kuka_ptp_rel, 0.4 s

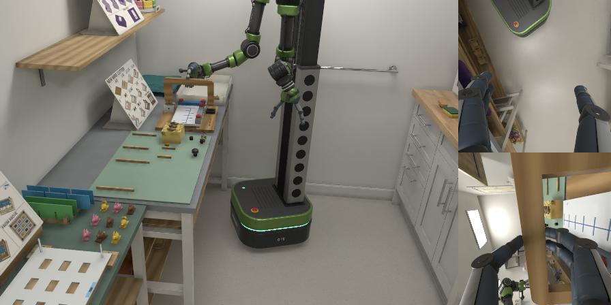R joints 0 2 72 124 -79 62, 537 -5 211, 39 90 -21, -5 -20 -98, 28, tips 0 -23 145, 12 22 145, -12 22 146. L joints 65 -18 125 -38 -98 -113, 137 487 168, 0 -6 -100, -78 62 -4, 126, tips 0 75 145, 12 -74 147, -12 -74 147. Torso joints 816. Base. Camera 859 2251 949, -22 -86 -46, -97 23 3

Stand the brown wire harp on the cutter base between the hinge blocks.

R: PTP_REL {A1 1.82, A2 1.79, A3 -7.20, A4 5.25, A5 -7.20, A6 -3.42}
R: GRIP(13.2)
